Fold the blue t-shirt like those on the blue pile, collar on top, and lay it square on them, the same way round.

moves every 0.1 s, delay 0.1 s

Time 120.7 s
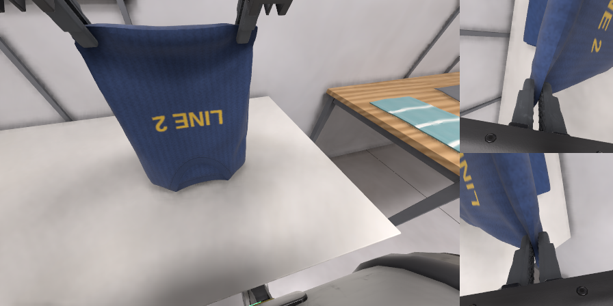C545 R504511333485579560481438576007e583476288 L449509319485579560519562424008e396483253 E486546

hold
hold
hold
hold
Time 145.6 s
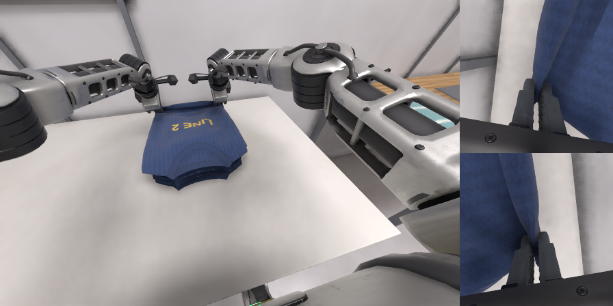C545 R485579403486584552479446581007e537523319 L430579390487584553521554419007e423525291 E486546

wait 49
R500500502501500500505 L499500502500500500505
R499499503501500500510 L499499503501500500510
R499498503 L499498504
R499497503501500501509 L499497503501500501509
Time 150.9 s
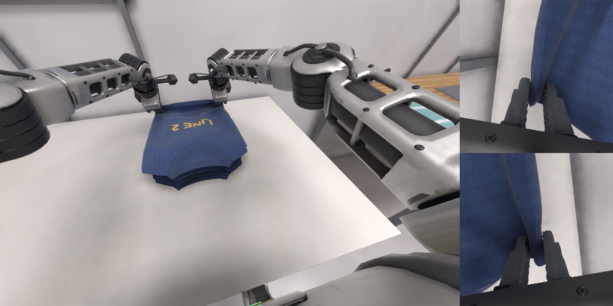C545 R485579404486584553479445581017e537523318 L429579391487584553521555419017e424526291 E486546

R499497504 L500497503501500501500
R499497504501500500509 L499497504501500501509
R498497504502500500500 L499496505502500500500
R499496505502500500510 L499496505502500500510
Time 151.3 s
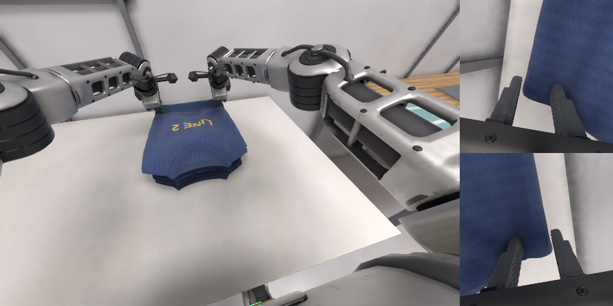C545 R484577405486583554479444580035e535524318 L429577393486583554520556420035e426526292 E486546

R499495506502500501500 L499495505
R498496505502500501500 L499496505502500501500
R499497503
hold
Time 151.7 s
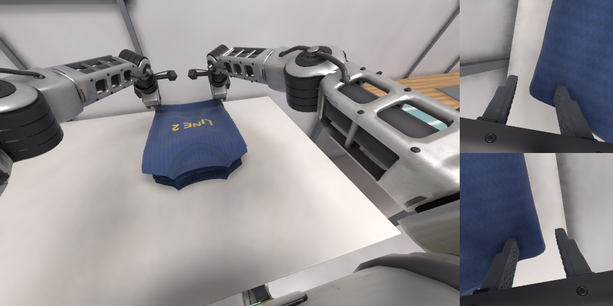C545 R484576407485581557479441578045e534524318 L429576395485581557520559422045e428526292 E486546

hold
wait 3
L500499500
hold
hold
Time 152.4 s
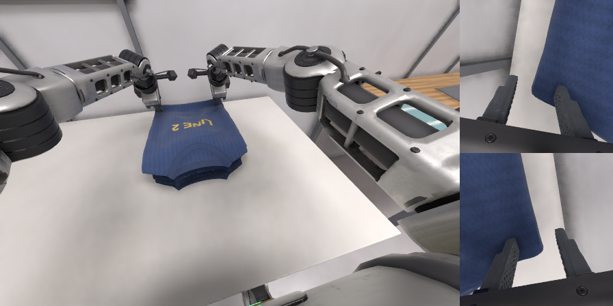C545 R484575408485581557479441578045e534524318 L429575395485581557520559422045e428526292 E486546

hold
R500498500500500500504 L500497500500500500504
R499495500500500500503 L500494500499500500503
R499492500 L501492500
R499491500499500500500 L502492500
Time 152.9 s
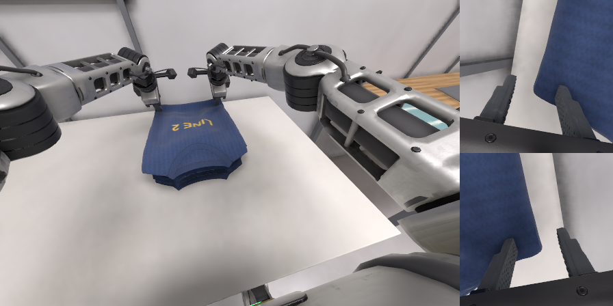C545 R484574408485581557479441578048e534523318 L428574395485581556520558421048e429525292 E486546

R499489500 L501490500
R499488499499500500505 L501488500500500499505
R501487498 L501486498
R502485497500500499504 L500485496499500500509
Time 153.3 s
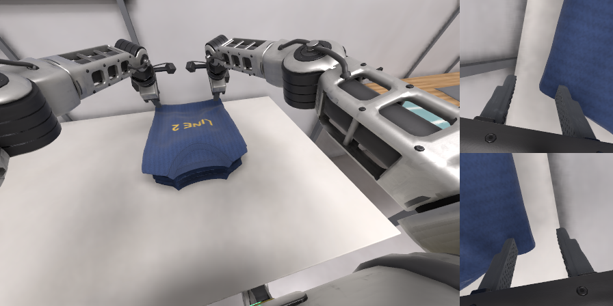C545 R483569407485582556479442579053e533521317 L429569395486581556521558421048e428522292 E486546

R504483496499500499500 L500484494498500500500
R506481494498500500506 L500481493498500499506
R509479491497500499500 L499478489497500499500
R511476489496500499507 L499476485496500499507
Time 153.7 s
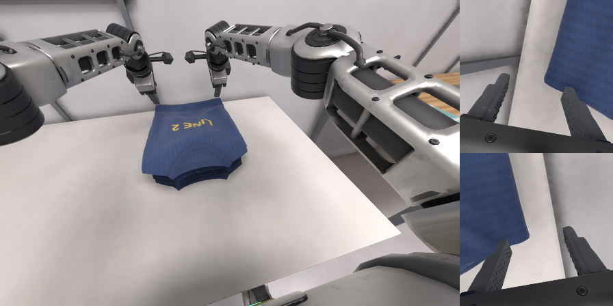C545 R485561405486583554479444580063e537515317 L429561392486583554521556420064e425517290 E486546

R512474486495500499500 L498475481495500499500
R516473484495500499507 L497474478495500499506
R519473482495500499500 L496473474495500499500
R521473481495500498506 L495472471495500498507e480476484
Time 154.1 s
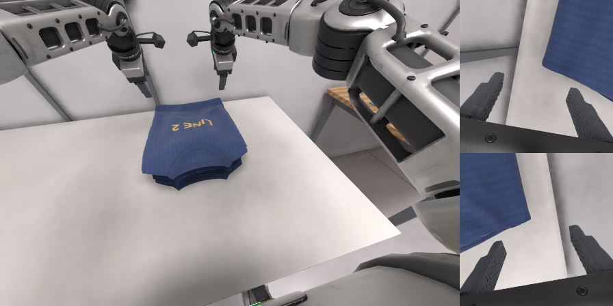C545 R492550399487586549478450584077e546506316 L428550383487587549521550416077e417508286 E486546

R522474479494500498500e521479494 L493473468494500498500
R524475478492500498507e520480493 L492474464492500498507
R525476478492500498500 L492476462492500498500
R525478477492500498507 L492478461492500498506
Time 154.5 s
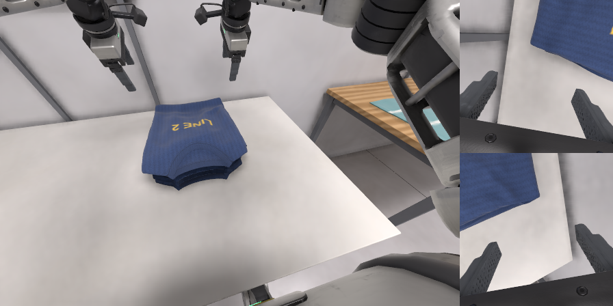C545 R502539390490591540477459588090e556498313 L425538369490591540523541412091e408499277 E486546

R524481477492500498500 L492481461492500498500
R522483478492500498504 L492483462492500498504
R520485478493500498500 L492486464493500498500
R518486480494500498500 L493488466493500498503
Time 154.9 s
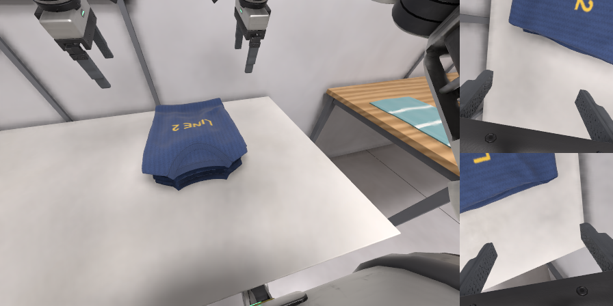C545 R512531380492595530476469592101e564493310 L421530352492595530524531408101e400494269 E486546

R516488481494500498500 L494491468494500498500
R514491482494500499505 L495493471494500498503
R512492483495500499500 L495495473494500499500
R510493484495500498500 L496495475495500499500
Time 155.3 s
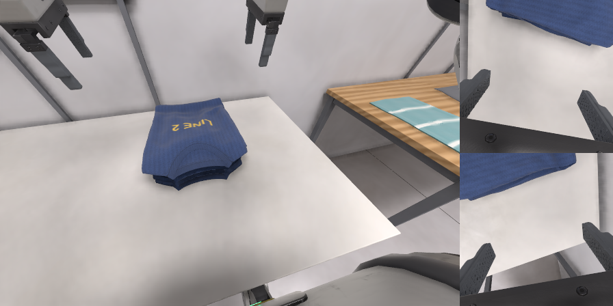C545 R518526371494597522475477594106e569491308 L419526338495597522524523406107e394493262 E486546

R509494485495500498500 L496496478495499499500
R507495487496500499504 L496497480496500499503
R507495489497500499500 L498498482496500499500
R506496490497500499500 L498499484497500499500
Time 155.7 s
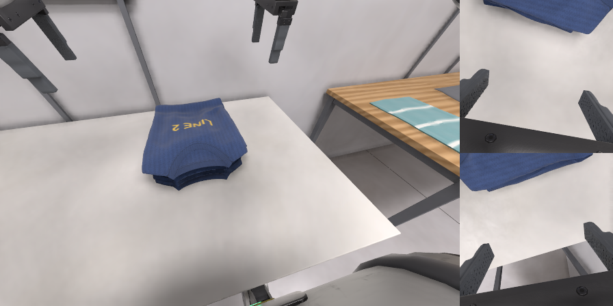C545 R522523365496599516475484595110e572490306 L417525329496599516524516404110e391493257 E486546

R503498494 L499499491498500499500
hold
R500500500
hold
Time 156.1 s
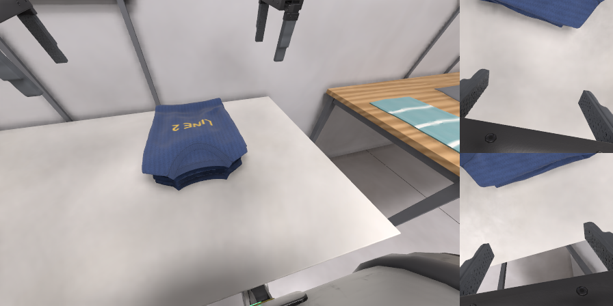C545 R523522363497599514475486596110e573489306 L417524326497599513525514404110e390493256 E486546

R500501500500501500496
R499510500499501500500
R499520499498500500495
R498527499
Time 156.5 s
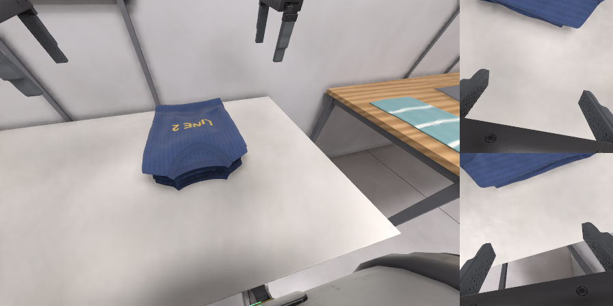C545 R523525363497599513475487596101e573491306 L417525326497599513525514404110e390493256 E486546

R498531499498500500494
R497535498497500499500
R497538498497500499493e503511504
R497540498498500499500
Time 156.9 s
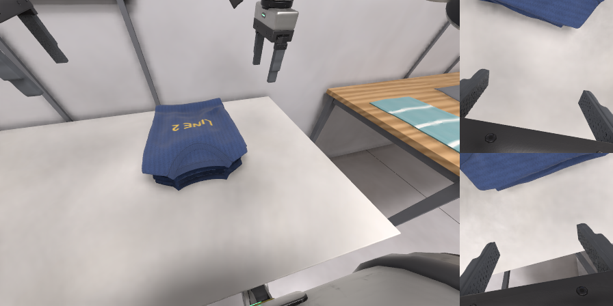C545 R522539362498600509475490596088e575496308 L417525326497599513525514404110e390493256 E486546

R497542498498500499495
R497544499497500500500
R497544499497500500494
R497543498497500499500
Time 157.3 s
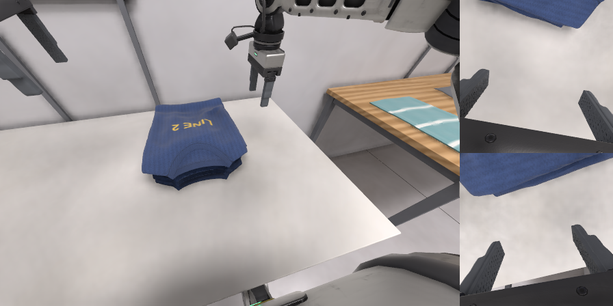C545 R520558362498600505475495597077e576503312 L417524326497599513525514404110e390493256 E486546

R496542498497500499495
R496539498497500499500
R496534499498500500500
R496528499499500500500
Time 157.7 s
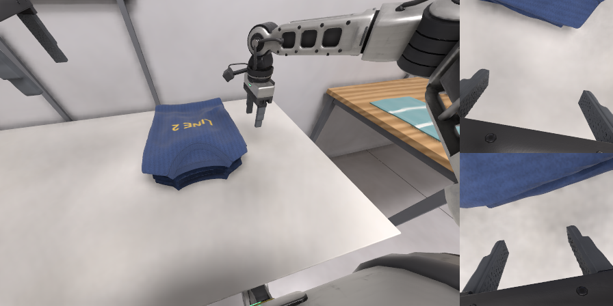C545 R519575361500600501475499597072e573510315 L417524326497599513525514404110e390493256 E486546

R496523499
R497519499
R497515499
R496512499
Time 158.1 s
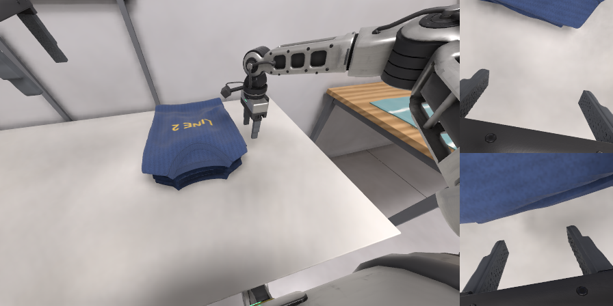C545 R517585360500600500475500597072e572514316 L417524326497599513525514404110e390493256 E486546

R496510499
R497508499
R498505500
R497503499
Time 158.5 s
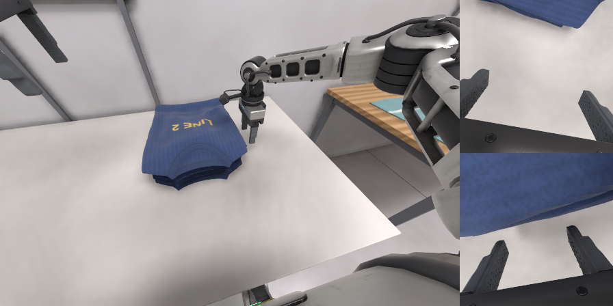C545 R516589360500600500475500597072e571516317 L417524326497599513525514404110e390493256 E486546

R496501499
R495500498e495497501
R494500498e494496501
R493500498
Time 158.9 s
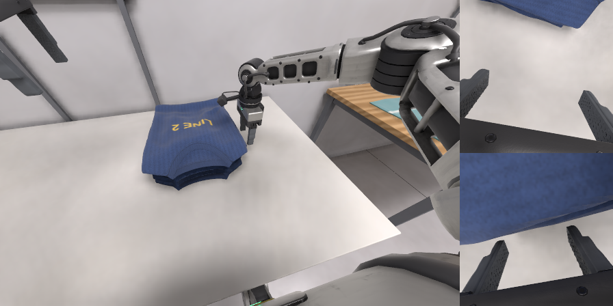C545 R514590359500600500475500597072e569515317 L417524326497599513525514404110e390493256 E486546

R493500499
R493500498
R493499498
R493500498
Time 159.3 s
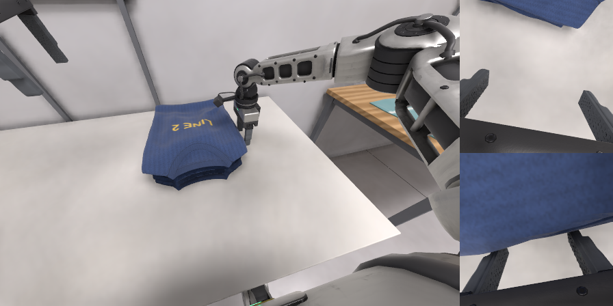C545 R511590359500600500475500597072e567515317 L417524326497599513525514404110e390493256 E486546

R493500498
R494500499
R495500499
hold
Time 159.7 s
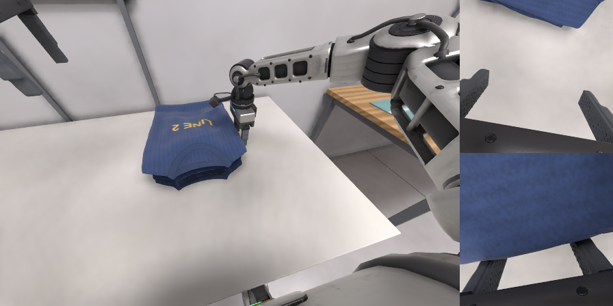C545 R508590358500600500475500597072e565515318 L417524326497599513525514404110e390493256 E486546

hold
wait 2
R502501501
R505502502
R508502502
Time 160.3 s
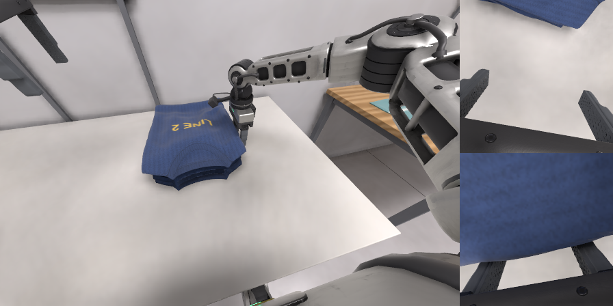C545 R508590358500600500475500597072e565515318 L417524326497599513525514404110e390493256 E486546

R510502502
R511500503
R511497503500500500503
R511491503
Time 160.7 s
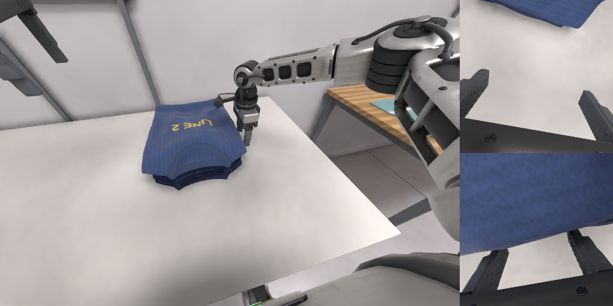C545 R513590359500600500475500597073e569515317 L417524326497599513525514404110e390493256 E486546

R512484503500500500507
R512476503501500500500
R512470503502500500506
R511463503502500501500
